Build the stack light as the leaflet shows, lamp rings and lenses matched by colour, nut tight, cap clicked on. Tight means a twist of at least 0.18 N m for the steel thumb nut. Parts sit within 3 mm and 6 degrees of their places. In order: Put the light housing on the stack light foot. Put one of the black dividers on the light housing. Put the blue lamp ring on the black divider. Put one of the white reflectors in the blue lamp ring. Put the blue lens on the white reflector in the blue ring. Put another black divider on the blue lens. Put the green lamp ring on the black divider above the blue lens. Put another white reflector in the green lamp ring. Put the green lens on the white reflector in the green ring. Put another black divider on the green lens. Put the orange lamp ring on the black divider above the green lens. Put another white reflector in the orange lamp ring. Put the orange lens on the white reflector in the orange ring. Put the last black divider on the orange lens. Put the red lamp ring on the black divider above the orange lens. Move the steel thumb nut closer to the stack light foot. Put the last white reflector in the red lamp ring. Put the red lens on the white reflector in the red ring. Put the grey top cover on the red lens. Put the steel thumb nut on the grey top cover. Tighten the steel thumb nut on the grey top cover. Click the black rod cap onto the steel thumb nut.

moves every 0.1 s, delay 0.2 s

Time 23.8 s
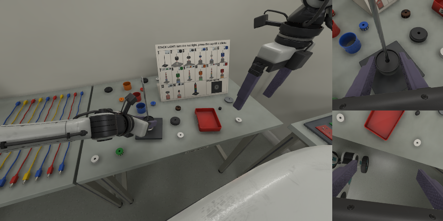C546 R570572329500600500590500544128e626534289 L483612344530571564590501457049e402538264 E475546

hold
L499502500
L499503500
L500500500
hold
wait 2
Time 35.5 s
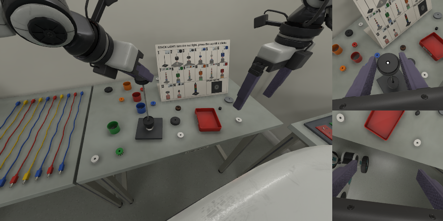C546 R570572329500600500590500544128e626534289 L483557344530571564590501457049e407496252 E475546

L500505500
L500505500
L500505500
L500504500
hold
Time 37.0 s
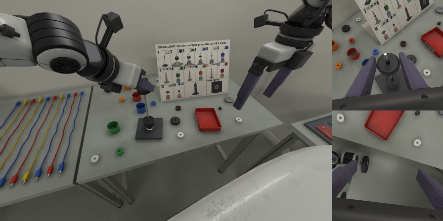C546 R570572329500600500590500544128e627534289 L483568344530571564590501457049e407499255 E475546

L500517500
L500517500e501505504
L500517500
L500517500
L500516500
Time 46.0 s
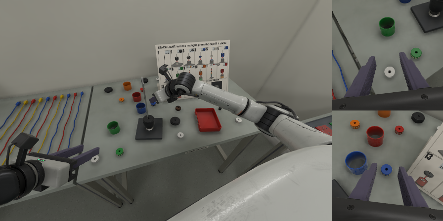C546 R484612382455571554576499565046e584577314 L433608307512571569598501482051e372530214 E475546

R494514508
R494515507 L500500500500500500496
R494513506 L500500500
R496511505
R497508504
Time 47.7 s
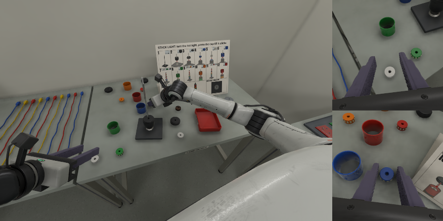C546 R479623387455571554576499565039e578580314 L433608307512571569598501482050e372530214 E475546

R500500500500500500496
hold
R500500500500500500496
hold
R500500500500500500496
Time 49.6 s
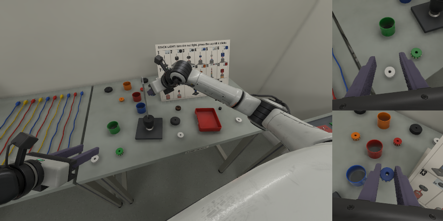C546 R481599385454571553575499567028e580571319 L433607307512571569598501482050e372530214 E475546

R504462494500497500500e501487506
R504462494500497500500
R503463493500497500500
R504463494500497500500
R504463494500497500500
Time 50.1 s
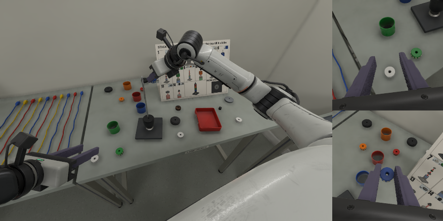C546 R483578381451571551571499570028e581562323 L433607307512571569598501482050e372530214 E475546

R504462494499497500500
R504462494499497500500
R504463493500497500500
R502465489500497500500e494486505
R500468483500496500500e493488504
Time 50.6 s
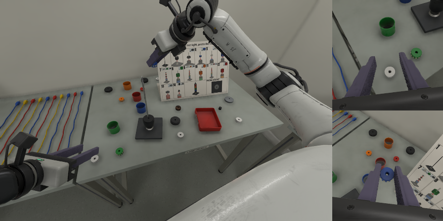C546 R485557377448571547567499574028e580552326 L433607307512571569598501482050e372530214 E475546

R497477475500496500500
R495486469500496500500
R492498465500496500500
R491506464500497500500
R490509466499497500500
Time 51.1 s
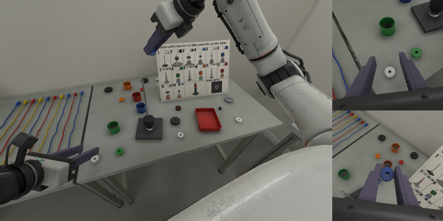C546 R484544366445571544562499579028e578548327 L433607307512571569598501482050e372530214 E475546

R491509469499497500500
R492509473499497500500
R493507478
R495505484500498500500
R497503489
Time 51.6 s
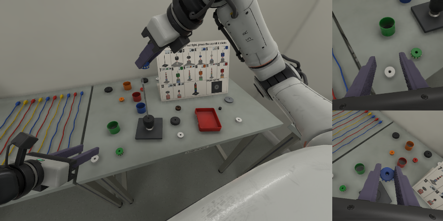C546 R479549347443571541557499582028e576550327 L433607307512571569598501482050e372530214 E475546

R499502494
hold
hold
hold
R500501501
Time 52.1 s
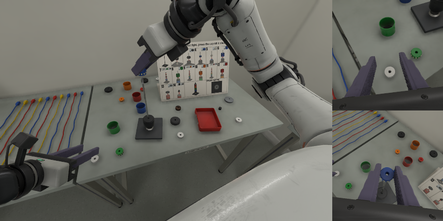C546 R478550343442571540556499583028e576550327 L433607307512571569598501482050e372530214 E475546

R499502501
R499503501
R499503500
R500502500
R500502500
hold
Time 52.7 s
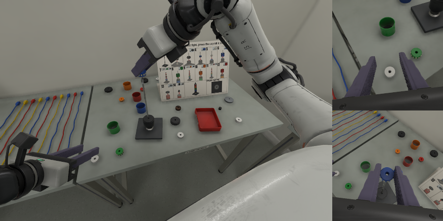C546 R478551343442571540556499583028e576551327 L433607307512571569598501482050e372530214 E475546

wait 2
R500500500
R500502500
R499503500
R500503501
R500504500
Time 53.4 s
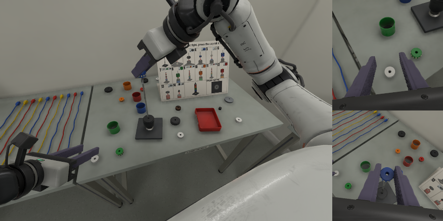C546 R478552343442571540556499583028e576552327 L433607307512571569598501482050e372530214 E475546

R500505500
R500505500
R500505500
R500505500e499505499
R500505500
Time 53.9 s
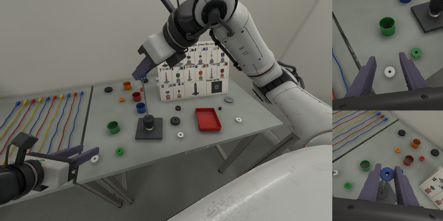C546 R478554343442571540556499583028e577553327 L433607307512571569598501482050e372530214 E475546

R500505500
R500505500
R500505500
R500505500
R500505500
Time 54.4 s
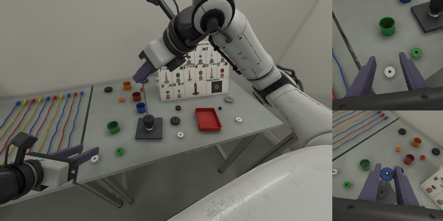C546 R478557343442571540556499583028e578555326 L433607307512571569598501482050e372530214 E475546

R500505500
R500505500
R500505500
R500504500
hold
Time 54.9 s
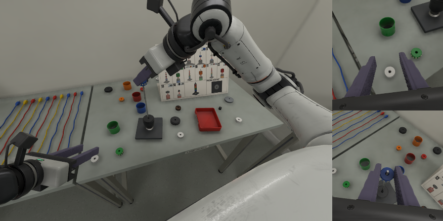C546 R477560343442571540556499583028e579557325 L433607307512571569598501482050e372530214 E475546

hold
hold
R500503500
R500506500
R500510500
R500512500
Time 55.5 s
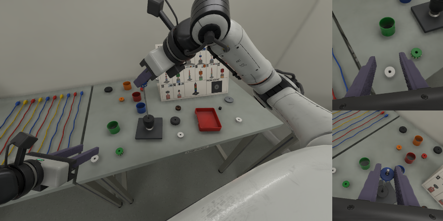C546 R477561343442571540556499583028e579557325 L433607307512571569598501482050e372530214 E475546

R500514500500500500506
R500516500
R500517500
R500517500
R500516500
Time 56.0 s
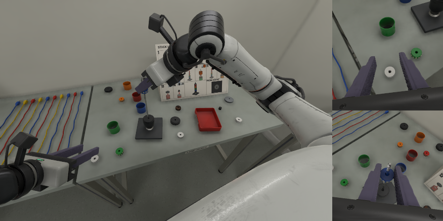C546 R477569343442571540556499583028e583561322 L433607307512571569598501482050e372530214 E475546

R500516500
R500515500
R500514500
R500512500
R500510500
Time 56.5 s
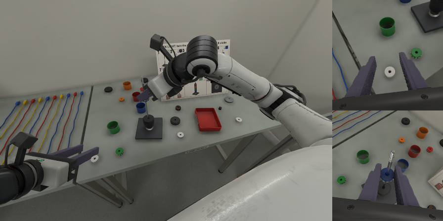C546 R477578343442571540556499583028e585565320 L433607307512571569598501482050e372530214 E475546

R500508500
R500505500
hold
hold
hold
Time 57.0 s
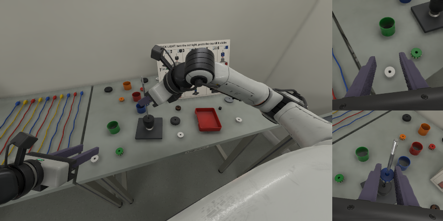C546 R477583343442571540556499583028e587567319 L433607307512571569598501482050e372530214 E475546

R500503500
R500507500e500506497
R501511500
R500512500
R500515500
R500517500
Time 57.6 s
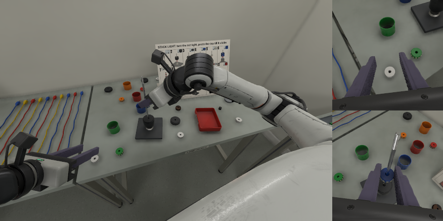C546 R478586343442571540556499583028e588569317 L433607307512571569598501482050e372530214 E475546

R500518500
R501517500
R501516500
R500515500
R500513500
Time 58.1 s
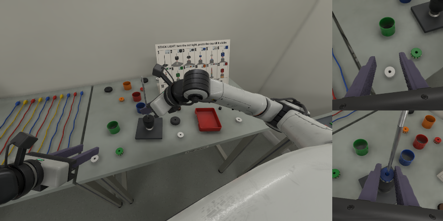C546 R478595343442571540556499583028e590573314 L433607307512571569598501482050e372530214 E475546

R500510500
R500507500
R500505500
R500503500
hold
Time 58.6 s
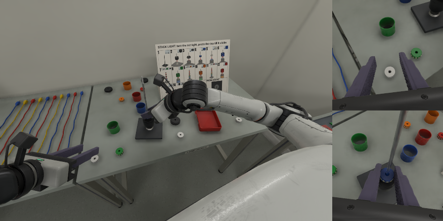C546 R477601343442571540556499583028e591574313 L433607307512571569598501482050e372530214 E475546

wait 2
R500501500
R500502500
R500502500
R500502500
R500502500
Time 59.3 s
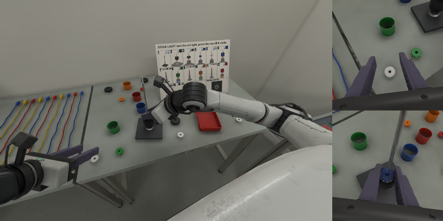C546 R477602343442571540556499583028e591575312 L433607307512571569598501482050e372530214 E475546

R500502500
hold
R500501500
R500502500
R500502500
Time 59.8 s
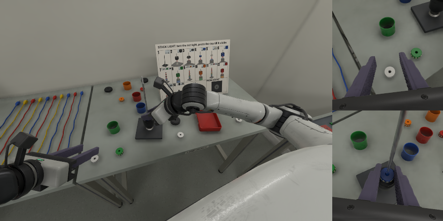C546 R477603343442571540556499583028e591575312 L433607307512571569598501482050e372530214 E475546

R500503500
R500504500
R500500500
hold
hold
hold
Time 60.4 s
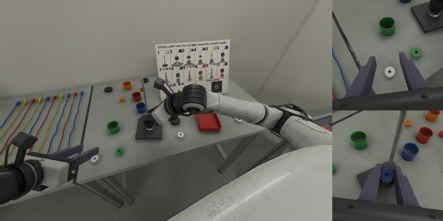C546 R477603343442571540556499583028e591575312 L433607307512571569598501482050e372530214 E475546

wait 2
R500500500500500500540
R500500500500500500540
R500500500500500500540
R500500500500500500539
hold
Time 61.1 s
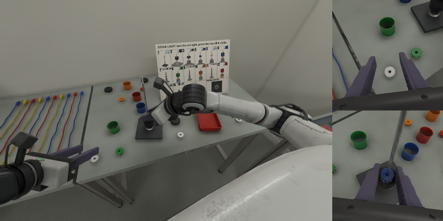C546 R477603343442571540556499583055e591575312 L433607307512571569598501482050e372530214 E475546

hold
hold
hold
hold
hold
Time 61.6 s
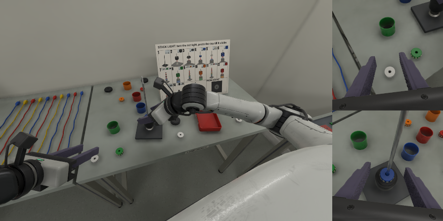C546 R477603343442571540556499583073e591575312 L433607307512571569598501482050e372530214 E475546

R504499497 L500503500
R509498494 L500507500
R514497491 L500510500
R518496489 L500513500
R523496491 L500516500
R526497497500501500500 L499517500
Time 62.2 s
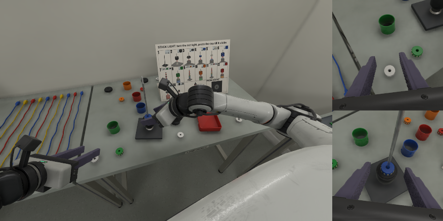C546 R483602339442571541556499583073e598572310 L433611307512571569598501482050e372533215 E475546

R526501506500502500500 L499516500
R525503513500503500500 L500515499
R525504517 L500513500
R525504518499502500500 L500511500
R523504517500503500500 L500508500
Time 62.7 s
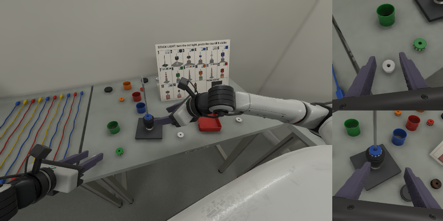C546 R497602343443571543559499581073e612562303 L432620307512571569598501482050e372539216 E475546

R521504515500503500500 L500505500
R518503513500502500500 L500503500
R515503511500502499500
R511503508
R508501505500501500500
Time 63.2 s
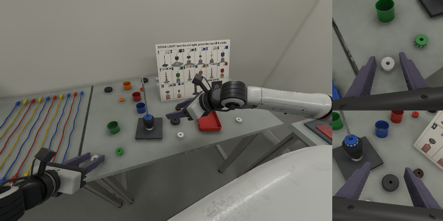C546 R508604351446571545563499578073e619554298 L432623307512571569598501482050e373541217 E475546

R504500502
hold
hold
L500500500500500500496
hold
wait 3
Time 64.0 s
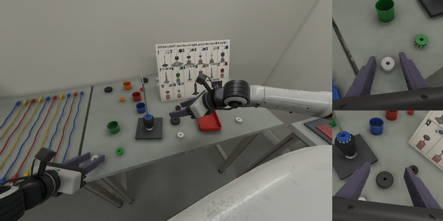C546 R511605353446571545563499577073e620552297 L433623307512571569598501482050e373541217 E475546

L500500500500500500496
hold
L500500500500500500496
hold
L500500500500500500496
